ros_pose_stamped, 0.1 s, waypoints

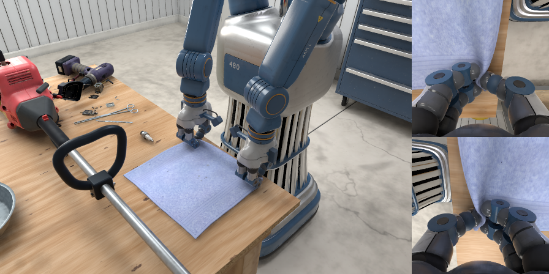R 468 93 19, 0 0 -100, 100 5 0, 0, tips 0 -10 112, 15 10 114, -15 10 114. L 459 307 19, 0 0 -100, -100 -4 0, 0, tips 0 11 111, 15 -9 113, -15 -9 114. Camera 939 651 556, -54 -60 -59, -74 67 1
right_pose: {position: {x: 0.4683, y: 0.0933, z: 0.0195}, orientation: {x: -0.691, y: -0.723, z: -0.001, w: 0.001}}
right_gripper: {position: 0.0000}
right_thumb: {thumb_x: 0.0000, thumb_y: -0.0098, thumb_z: 0.1119}
right_index: {index_x: 0.0150, index_y: 0.0102, index_z: 0.1137}
right_middle: {middle_x: -0.0153, middle_y: 0.0100, middle_z: 0.1135}
left_pose: {position: {x: 0.4591, y: 0.3068, z: 0.0195}, orientation: {x: -0.720, y: 0.694, z: 0.001, w: 0.001}}
left_gripper: {position: 0.0000}
left_thumb: {thumb_x: 0.0000, thumb_y: 0.0108, thumb_z: 0.1114}
left_index: {index_x: 0.0153, index_y: -0.0091, index_z: 0.1134}
left_middle: {middle_x: -0.0148, middle_y: -0.0088, middle_z: 0.1135}

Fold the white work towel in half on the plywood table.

right_pose: {position: {x: 0.4654, y: 0.0932, z: 0.0235}, orientation: {x: -0.688, y: -0.725, z: 0.000, w: 0.000}}
right_thumb: {thumb_x: 0.0000, thumb_y: -0.0033, thumb_z: 0.1074}
right_index: {index_x: 0.0149, index_y: 0.0056, index_z: 0.1114}
right_middle: {middle_x: -0.0153, middle_y: 0.0056, middle_z: 0.1112}
left_pose: {position: {x: 0.4563, y: 0.3067, z: 0.0235}, orientation: {x: -0.720, y: 0.694, z: -0.003, w: 0.001}}
left_thumb: {thumb_x: 0.0000, thumb_y: 0.0052, thumb_z: 0.1082}
left_index: {index_x: 0.0153, index_y: -0.0057, index_z: 0.1112}
left_middle: {middle_x: -0.0150, middle_y: -0.0044, middle_z: 0.1111}
